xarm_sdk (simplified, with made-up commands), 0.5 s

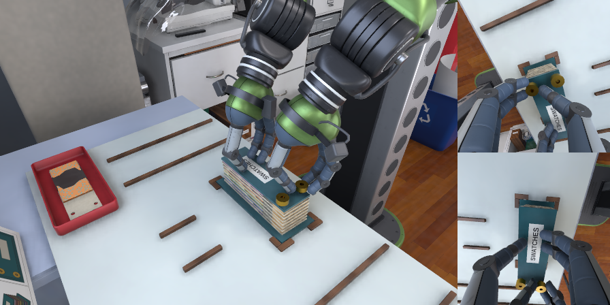R 463 117 95, 0 0 -100, -98 -18 0, 20, tips 0 -19 145, 12 18 147, -12 18 146. L 441 219 98, -1 1 -100, 91 -42 -2, 15, tips 0 16 145, 12 -16 147, -12 -16 147. Base. Camera 749 465 446, -46 -66 -60, -81 59 -3
right.set_servo_cartesian([462.8, 117.0, 95.2, -179.9, 0.0, -79.7])
right.set_gripper_position(136)
right.move_thumb(0.0, -19.3, 145.1)
right.move_index(11.5, 17.9, 146.7)
right.move_middle(-11.5, 18.0, 146.2)
left.set_servo_cartesian([441.5, 219.3, 97.6, -179.1, 0.1, 65.4])
left.set_gripper_position(102)
left.move_thumb(0.0, 16.2, 145.4)
left.move_index(11.5, -16.3, 146.6)
left.move_middle(-11.5, -15.7, 147.0)
base.move(0.0, 0.0, 0.0)

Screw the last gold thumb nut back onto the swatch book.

right.set_servo_cartesian([462.4, 116.3, 92.4, -179.8, 0.0, -79.7])
right.set_gripper_position(149)
right.move_thumb(0.0, -19.6, 145.7)
right.move_index(11.5, 21.1, 148.5)
right.move_middle(-11.5, 17.7, 146.0)
left.set_servo_cartesian([440.9, 218.7, 97.7, -179.1, 0.1, 51.5])
left.set_gripper_position(0)
left.move_thumb(0.0, 12.9, 144.5)
left.move_index(11.5, -12.5, 145.7)
left.move_middle(-11.5, -10.7, 146.3)
